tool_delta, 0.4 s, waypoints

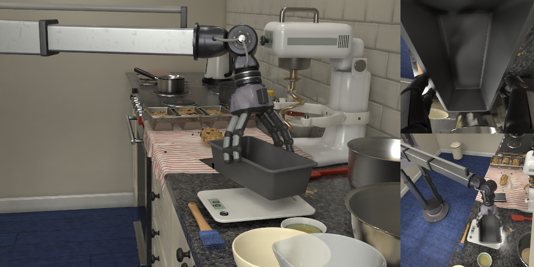R 137 311 1071, 17 94 -30, 87 0 50, 123, tips 18 -71 146, 18 68 147, -18 69 147, -18 -71 147. Camera 426, 1 24 97, 100 -2 0

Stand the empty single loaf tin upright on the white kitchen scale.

R478496508509499524485t500524505i500463504m500459504r500546504
